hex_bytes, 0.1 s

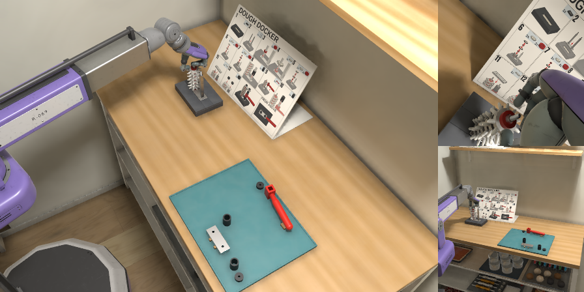R -87 1043 1206, -7 100 -4, 86 8 50, 17, tips 17 22 104, 17 73 105, 7 36 86, -8 32 77, -18 32 68. Base. Camera 1172, 0 78 63, 100 0 0

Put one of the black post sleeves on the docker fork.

7FE7F97FB800800800D1D800800800800800800800800800800800800800800800800800800
